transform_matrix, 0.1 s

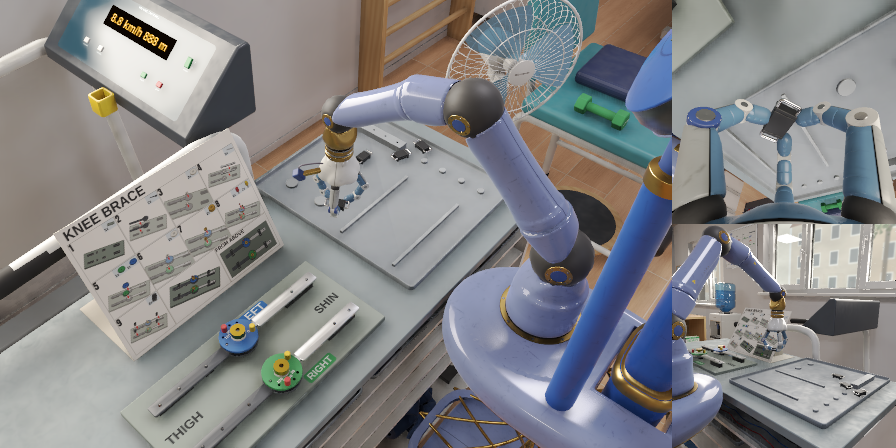R 544 55 99, 0 0 -100, 49 -87 0, 29, tips 0 -24 132, 18 11 131, -18 11 132. Base. Camera -133 875 1138, 44 -53 -72, -76 -65 1
matrix: 0.874 0.485 0.001 0.544 0.485 -0.874 0.000 0.055 0.001 0.001 -1.000 0.099; gripper: 0.029; thumb: 0.000 -0.024 0.132; index: 0.018 0.011 0.131; middle: -0.018 0.011 0.132
base: 0.000 0.000 0.000

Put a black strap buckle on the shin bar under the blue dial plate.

matrix: 0.936 0.351 -0.004 0.535 0.351 -0.936 0.007 0.089 -0.002 -0.008 -1.000 0.102; gripper: 0.014; thumb: 0.000 -0.018 0.129; index: 0.018 0.007 0.130; middle: -0.017 0.006 0.130
